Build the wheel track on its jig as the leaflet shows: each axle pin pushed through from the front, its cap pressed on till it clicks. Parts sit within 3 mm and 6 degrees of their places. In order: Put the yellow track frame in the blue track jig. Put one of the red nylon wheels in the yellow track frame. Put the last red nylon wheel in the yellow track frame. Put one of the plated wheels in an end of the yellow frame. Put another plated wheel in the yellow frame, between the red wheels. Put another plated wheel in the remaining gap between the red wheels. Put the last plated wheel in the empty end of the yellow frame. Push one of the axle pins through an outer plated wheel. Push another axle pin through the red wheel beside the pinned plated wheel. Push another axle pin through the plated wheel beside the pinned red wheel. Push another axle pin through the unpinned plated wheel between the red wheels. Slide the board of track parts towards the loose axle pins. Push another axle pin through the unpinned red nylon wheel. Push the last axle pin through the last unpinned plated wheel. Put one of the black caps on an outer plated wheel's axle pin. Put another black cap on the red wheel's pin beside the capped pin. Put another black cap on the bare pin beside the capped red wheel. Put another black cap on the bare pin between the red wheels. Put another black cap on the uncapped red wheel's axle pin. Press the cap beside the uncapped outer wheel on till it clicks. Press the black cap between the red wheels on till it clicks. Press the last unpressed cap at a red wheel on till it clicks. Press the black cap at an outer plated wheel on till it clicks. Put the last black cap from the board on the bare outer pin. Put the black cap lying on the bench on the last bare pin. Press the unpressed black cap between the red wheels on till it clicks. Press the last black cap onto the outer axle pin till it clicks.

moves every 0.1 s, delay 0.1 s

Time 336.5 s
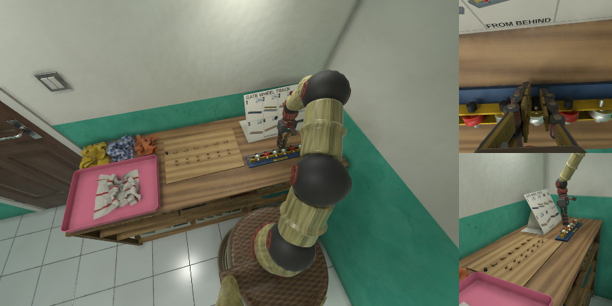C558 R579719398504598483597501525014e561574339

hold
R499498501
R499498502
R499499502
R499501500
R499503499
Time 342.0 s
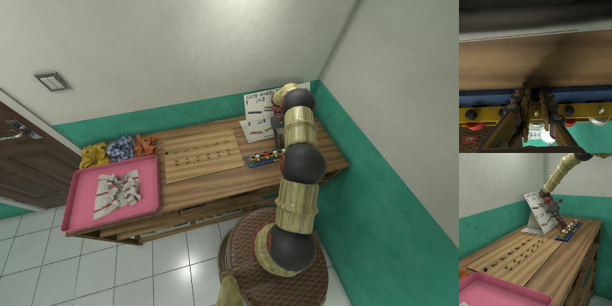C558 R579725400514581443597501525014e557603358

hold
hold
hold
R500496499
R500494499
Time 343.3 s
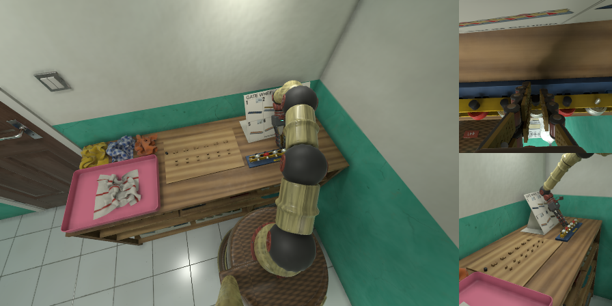C558 R579720400514581443597501525014e557600357

hold
R501497494
R502497490
R501498492
hold
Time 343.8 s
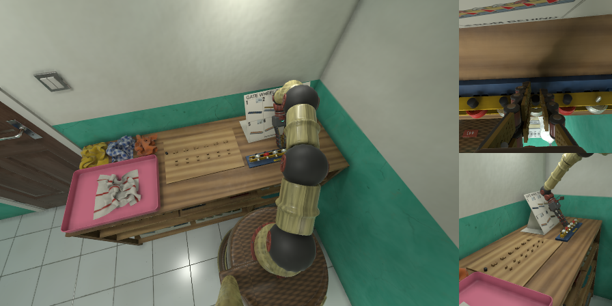C558 R580720397514581443597501525014e558598355

hold
R499498500
R499498501
R499498502
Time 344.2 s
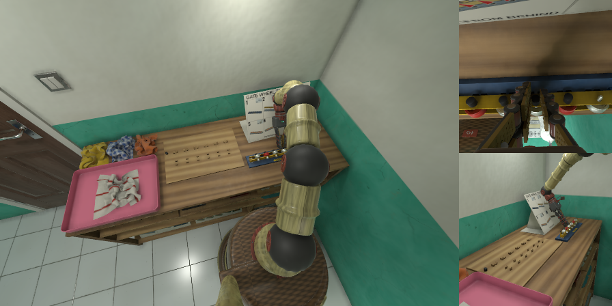C558 R580720398514581443597501525014e558598356

R499498502
R499498501
hold
hold
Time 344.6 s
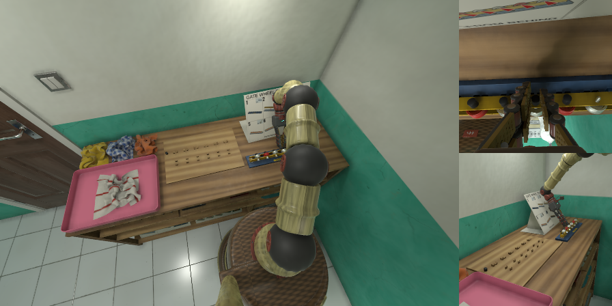C558 R579720399514581443597501525014e557599356

R499496501
R498493502
R498488502
R499484500501500500500
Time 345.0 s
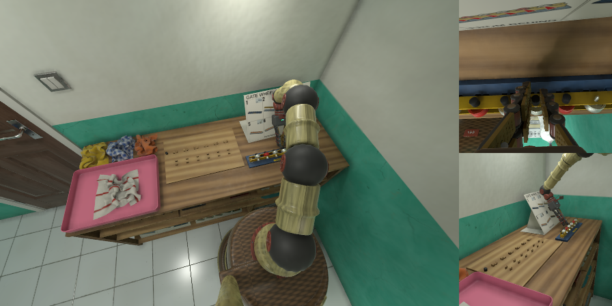C558 R579718400514581443597501525014e557598356

R501480496504500501500
R503478490507500502500
R505477484511500503500
R507478479514501503500
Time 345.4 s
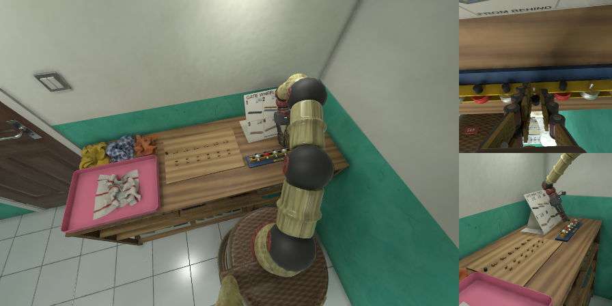C558 R580710396512587451597501525014e558584348

R508484477515501504500
R508492475514500504500
R508497474514500504500
R508498474514500503500
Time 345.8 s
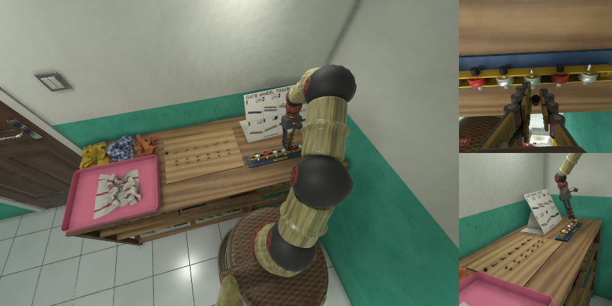C558 R584706387506596472597501524014e561566333

R509498474514500503500
R508500475514500503500
R507506480512500503500
R505512486509500503500
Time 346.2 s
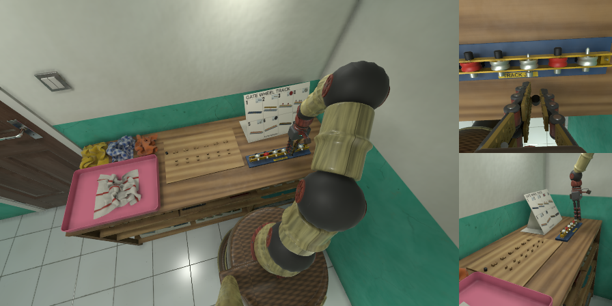C558 R588708377502600492597500524014e564558320

R503517492506500502500
R501519495505500501500
R500518497
R499514498502500500500
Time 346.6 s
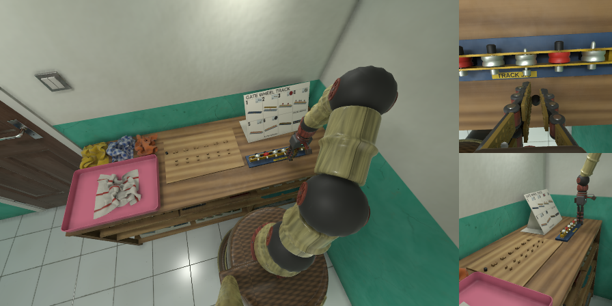C558 R589716375500600499597501524014e567561320

R499511499
R499507500
R499503502
R498500504
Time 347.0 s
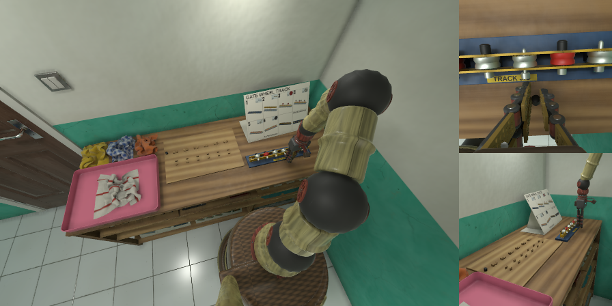C558 R588721375500600500597500524014e568563322

R498498504
R498497504
R498497503
R499498502
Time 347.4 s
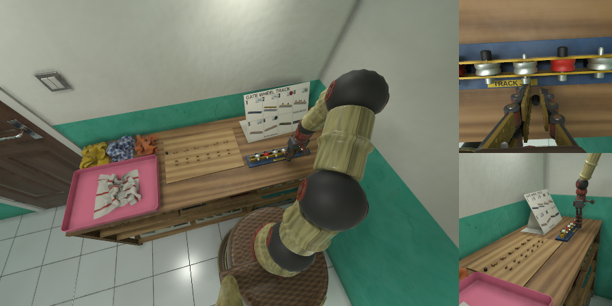C558 R588720378500600500597500524014e567564323

R499498501
R499498501
hold
hold
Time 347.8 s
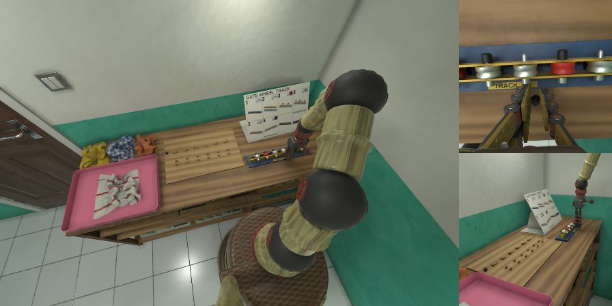C558 R588720378500600500597500525014e567564323

R500498497
R500497495
R501493493
R501488492
R500481494499500500500
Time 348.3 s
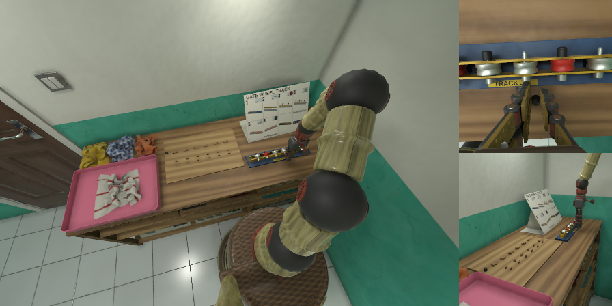C558 R588719376500600500597500524014e567562321

R499476498497500499500
R497474504493500499500
R495476509490500498514
R493483516488500497500
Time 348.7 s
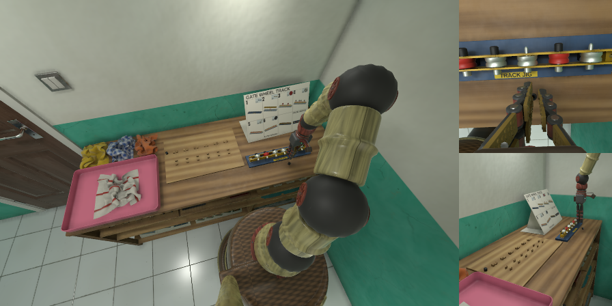C558 R588709377501600494597501524009e564558320

R500499499501500500500
hold
R502500490503500501495
hold
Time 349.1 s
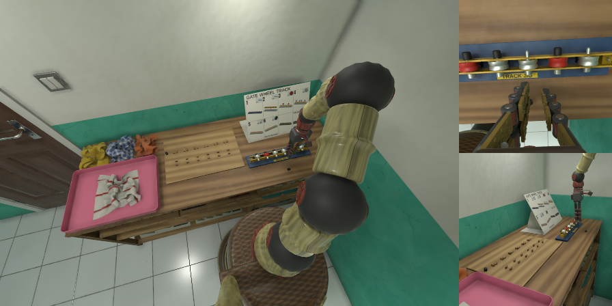C558 R588708377501600493597501524025e564558319

hold
hold
hold
hold
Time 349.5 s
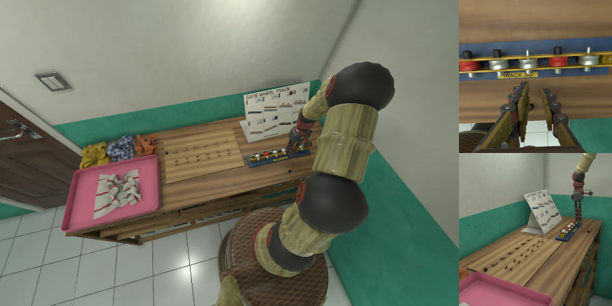C558 R587708378501600492597501525013e564558320

hold
hold
hold
hold
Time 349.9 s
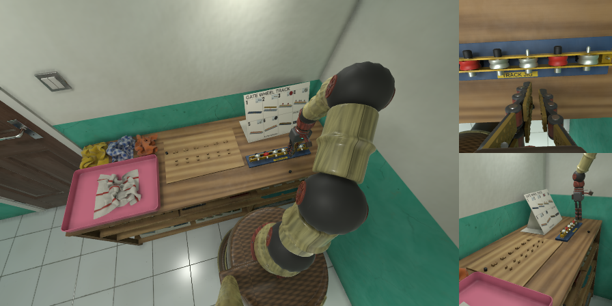C558 R587708378501600492597501525011e564558320

hold
R500498500501497500516
R501498501501493500519
R502498502500489500500
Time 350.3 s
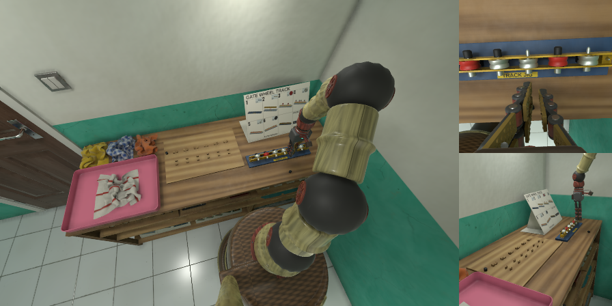C558 R588708378501600493596501528011e564558320

R502499503500486501523
R502499504501484501500
R502499504501483501517
R502499504501483500500
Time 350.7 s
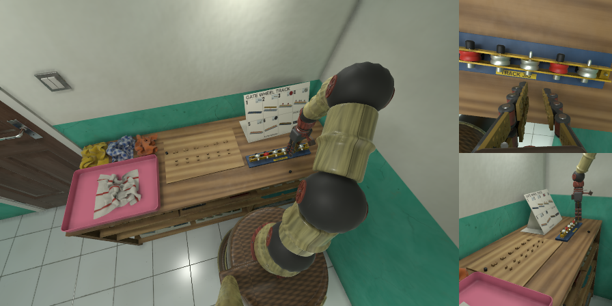C558 R589708380502600493588502548033e565559321

R502499505501483500504
R502499505501483501500
R502499504501483501504
R502499504501483501500
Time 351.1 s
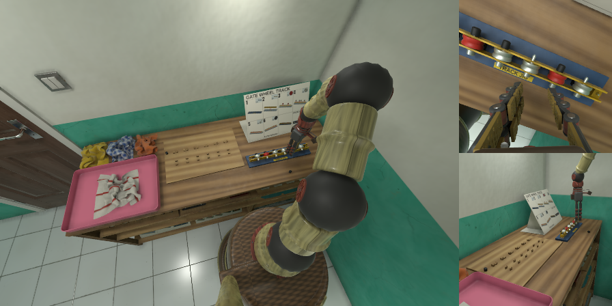C558 R590709382502600495573502569042e566559322

R502498505501483500504
R503498505501483500500
R502499505501483501504
R502499504501484501500
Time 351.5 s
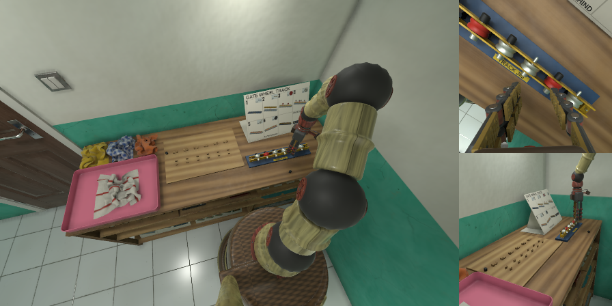C558 R592709385502600497552502585049e567560323

R503499503501484500504
R503499504501483500500
R502499504500483501504
R502499504500483501500
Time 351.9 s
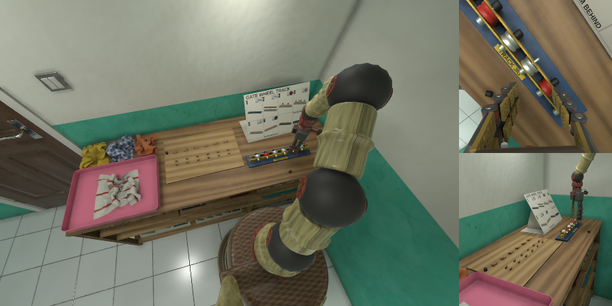C558 R593709387502600498529501596056e567561324

R503499504501483501504
R502499504501483501500
R502499504501484500503
R502500504501484500500
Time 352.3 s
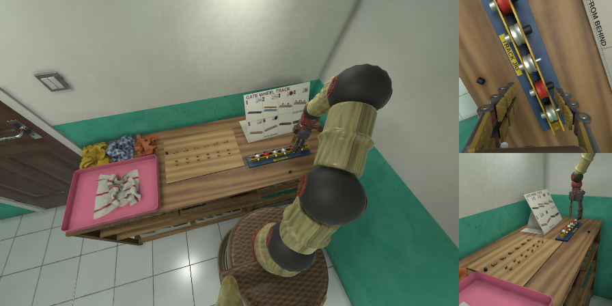C558 R594710389501600499504501600063e568562324

R502501504501483501500
R502504503500485500500
R501506503500488500500
R499509501501492500500
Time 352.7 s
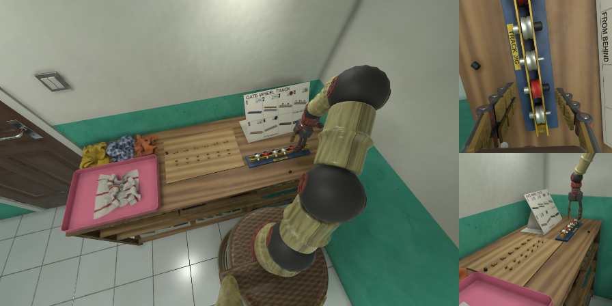C558 R595712391501600499480501598064e569564327

R499510500
R500508499500499500500
R500504499
R499501499
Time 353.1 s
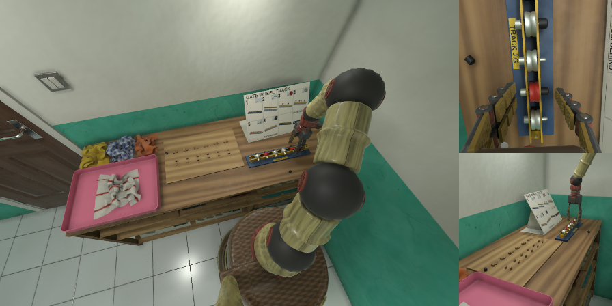C558 R596716392500600499475501597064e570567328

hold
hold
hold
R500502498500500500503
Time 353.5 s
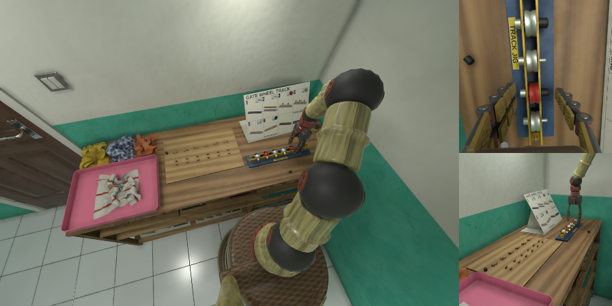C558 R595716392500600499475501597064e570567328

R501506498500500500497
R500508498
R499506499501500500494
R499504499501500500504
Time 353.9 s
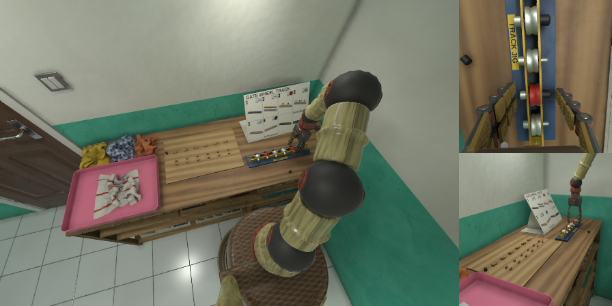C558 R596720391500600500475500597067e571569330

R499503499500500500490
hold
hold
hold
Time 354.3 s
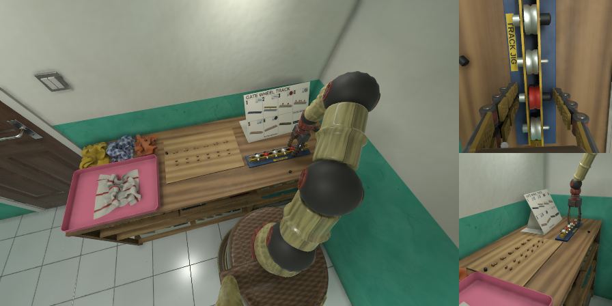C558 R596721392500600499475501597057e571570330

R500498498500500499483
hold
hold
hold
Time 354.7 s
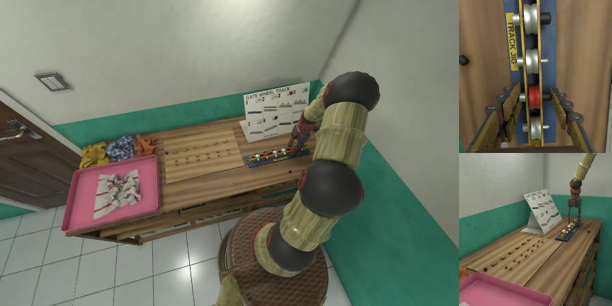C558 R596721392501600499475501597048e571570330

hold
hold
hold
hold
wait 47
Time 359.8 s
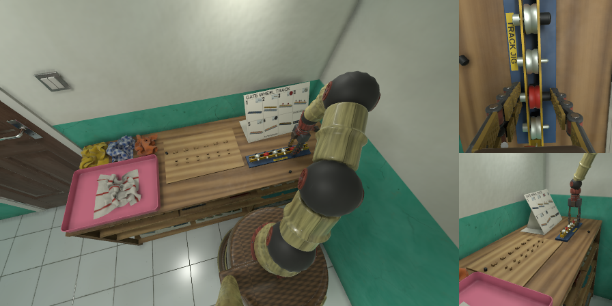C558 R596721392501600499475501597047e571570330

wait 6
R499499499500500500520
hold
hold
hold
hold
hold
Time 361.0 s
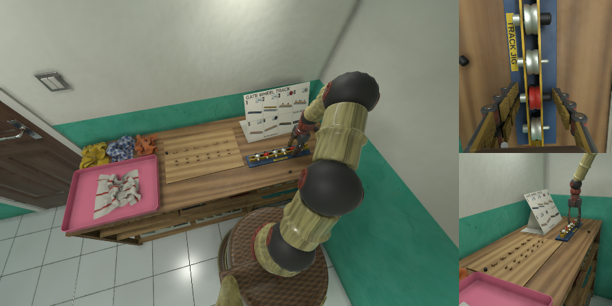C558 R596721391501600499475501597064e571570330

hold
hold
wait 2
R496498498
R491498497
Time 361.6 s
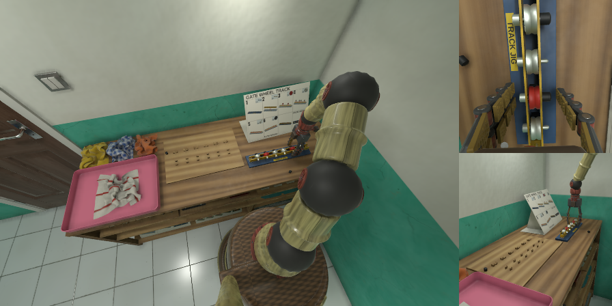C558 R595721391501600499475501597068e571570330

R486498495
R482498494
R477498493
R473498492
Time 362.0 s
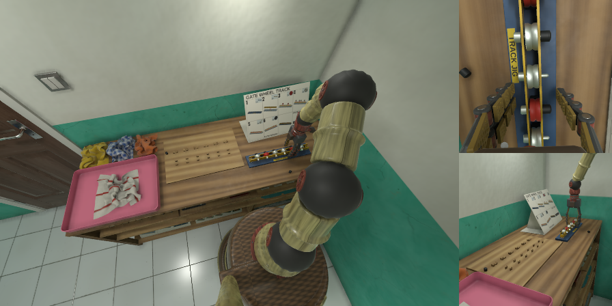C558 R588721390501600499475501597068e567568330

R471498492
R472498493
R475498493
R478499493
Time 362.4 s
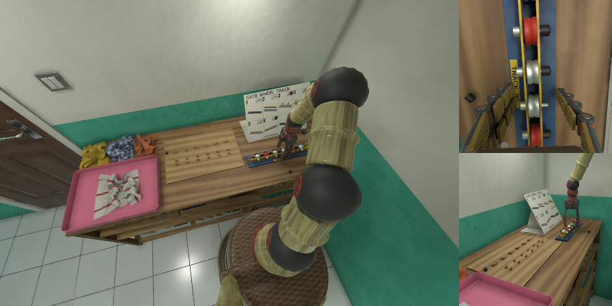C558 R576721387501600499475501597068e561566328

R482499495
R486499495
R489498496
R492498497
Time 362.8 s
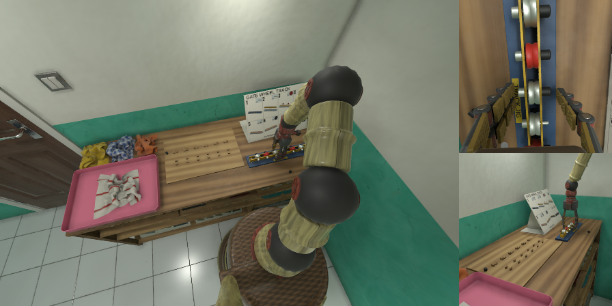C558 R570721385501600499475501597068e557565328

R495498498
R498498499
hold
hold
R500498499501500500489
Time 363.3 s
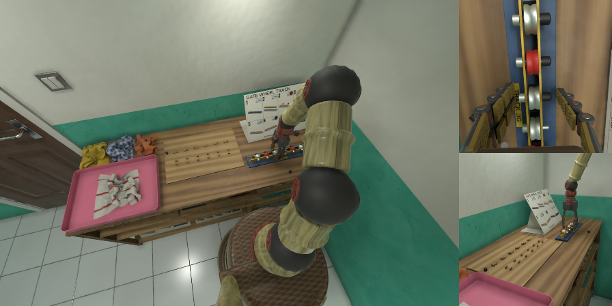C558 R569721385501600499475501597068e557565328

R500497500501500500471
hold
hold
R500499499
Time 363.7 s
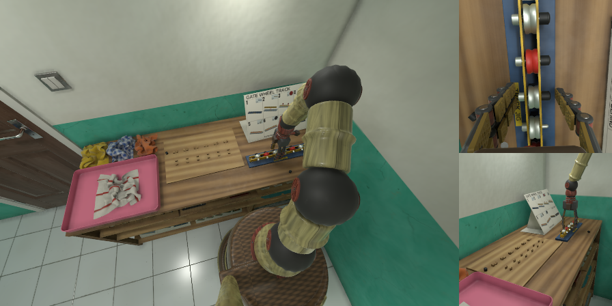C558 R569721385501600500475500597058e557564328

hold
hold
hold
hold
